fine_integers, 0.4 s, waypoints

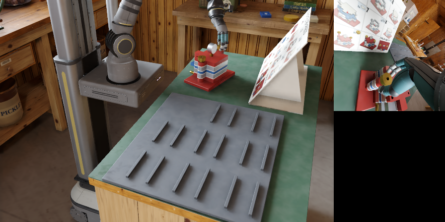R 438 174 128, 0 0 -100, 54 -84 0, 40, tips 13 14 104, 18 67 105, 3 67 105. Base. Camera 728 -1112 657, -32 77 -55, 92 38 -1
43817,17378,12754,30150,8764,59,4038,1331,1379,10444,1798,6701,10505,277,6654,10465,0,0,0

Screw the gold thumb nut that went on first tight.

43843,17372,12754,29903,9553,52,4458,1330,1183,10438,1789,6878,10487,282,6795,10456,8,5,0
